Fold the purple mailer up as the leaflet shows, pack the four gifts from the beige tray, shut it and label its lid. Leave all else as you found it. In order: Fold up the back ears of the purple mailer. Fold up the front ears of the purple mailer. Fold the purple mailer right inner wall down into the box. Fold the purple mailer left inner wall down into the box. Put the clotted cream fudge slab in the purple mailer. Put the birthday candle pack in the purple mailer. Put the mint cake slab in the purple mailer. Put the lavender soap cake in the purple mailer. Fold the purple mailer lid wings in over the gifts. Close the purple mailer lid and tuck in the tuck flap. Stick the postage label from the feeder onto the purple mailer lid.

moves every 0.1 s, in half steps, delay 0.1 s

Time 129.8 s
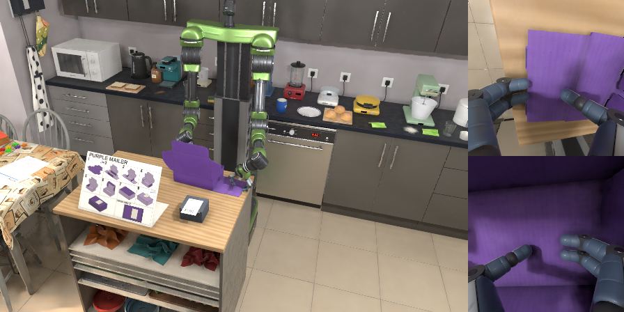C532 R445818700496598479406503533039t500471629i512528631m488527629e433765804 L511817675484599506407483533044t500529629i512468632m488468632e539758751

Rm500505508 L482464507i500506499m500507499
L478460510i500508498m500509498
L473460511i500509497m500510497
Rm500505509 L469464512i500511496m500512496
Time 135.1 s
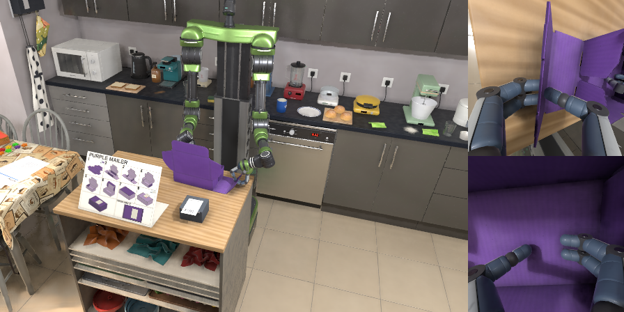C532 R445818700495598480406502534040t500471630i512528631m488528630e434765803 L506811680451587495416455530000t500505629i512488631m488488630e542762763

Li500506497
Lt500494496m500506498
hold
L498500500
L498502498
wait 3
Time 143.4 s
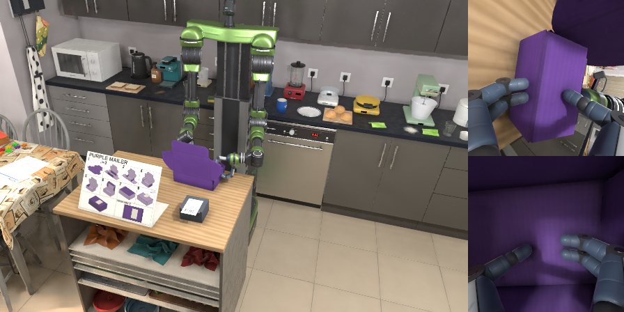C532 R445818700495598480406502534040t500471630i512528631m488528630e434765803 L480799686424563488435426519048t500533629i512468631m488468631e539765775

L490514508471510463500
L491514506471508463500t500500501
L493514507469506463500
L493514505469502461500
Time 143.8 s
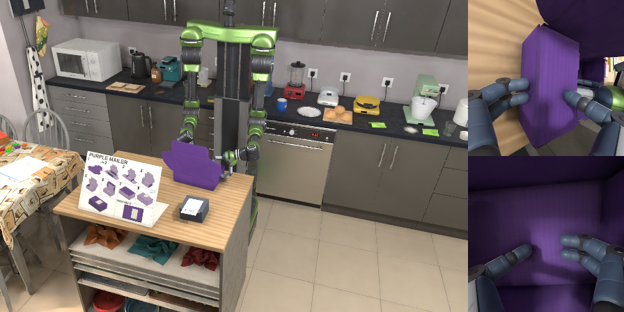C532 R445818700495598480406502534040t500471630i512528631m488528630e434765803 L479802688437575480423446534048t500533629i512468631m488468631e539765778

L493516505469498461500
L493516503469496461500t500499500
L494520501471492463500
L494522499470488465500
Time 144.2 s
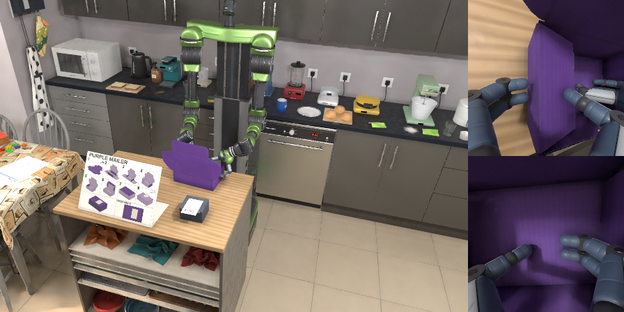C532 R445818700495598480406502534040t500471630i512528631m488528630e434765803 L478805688455583466414471542049t500533630i512468631m488468631e539766783

L495522497473484472500
L496518497478486479500
L498512498486490487500
L498508498
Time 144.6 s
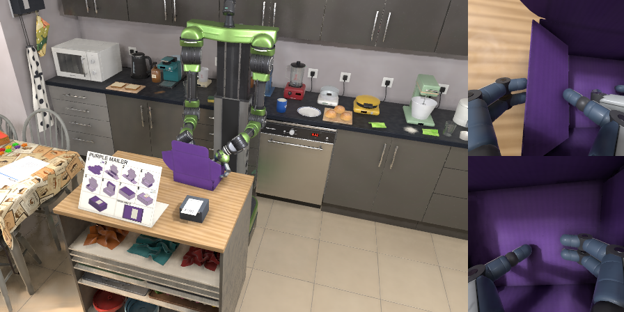C532 R445818700495598480406502534040t500471630i512528631m488528630e434765803 L478808688473583451408493538048t500533630i512468631m488468631e540766789

L498504498t500500499
Rm500513509
hold
hold
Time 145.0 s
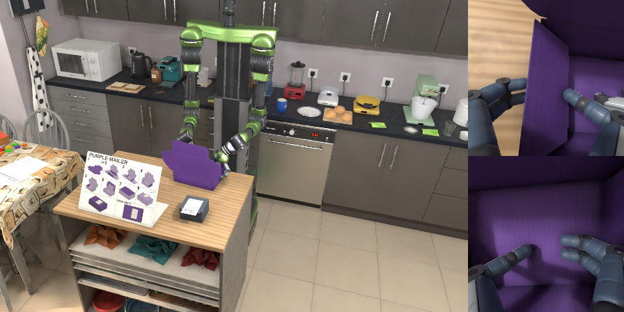C532 R445818700495598480406502534040t500471630i512528631m488528630e434765803 L478809687477582448407496536048t500533629i512468631m488468631e541766790

L505508497499498496500i500505500m500505500
L511514494
L518518491499496496500i500505500m500505500
L520520490499496496500i500505500m500505500
L518516491t500498500i500505500m500505500
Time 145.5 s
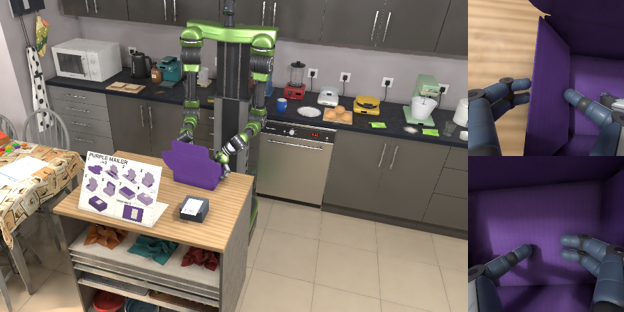C532 R445818700495598480406502534039t500471630i512528631m488528630e434765803 L479810687479582447406498535046t500535629i512472631m488472631e541766790

Rm500514509 L514512493i500505500m500505500
Lt500498500i500505500m500505500
L505504497i500505500m500505500
Li500505500m500505500
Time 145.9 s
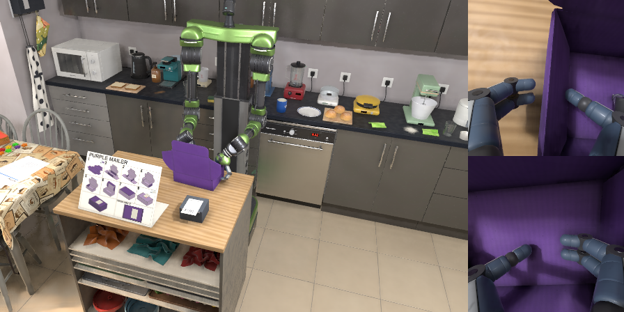C532 R445818700495598480406502534039t500471630i512528631m488528630e434765803 L482812686480582446406500534041t500536630i512478631m488478631e541766790

Li500505500m500505500
Li500505500m500505500
Li500505500m500505500
L503504496i500505500m500505500
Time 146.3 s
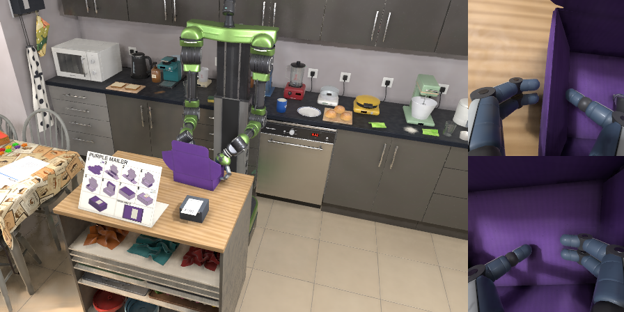C532 R445818700495598480406502534039t500471630i512528631m488528630e434765803 L482812686480582446406500534036t500536630i512483631m488483631e541766790

L503508496i500505500m500505500
L503512496i500505500m500505500
Rm500515509 L503514496i500505500m500505500
L503516496i500505500m500505500
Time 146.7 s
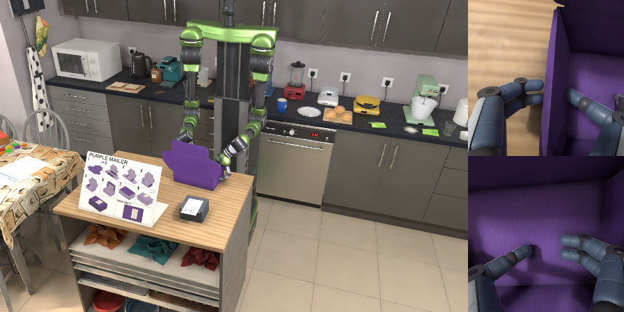C532 R445818700495598480406502534039t500471630i512528631m488528630e434765803 L482813686480582446406500534029t500536629i512489631m488489631e541766790

L502516498i500505500m500505500
L500514498t500494499i500501499m500501499
Lt500490497i500503497m500503497
Lt500486496i500505496m500505496
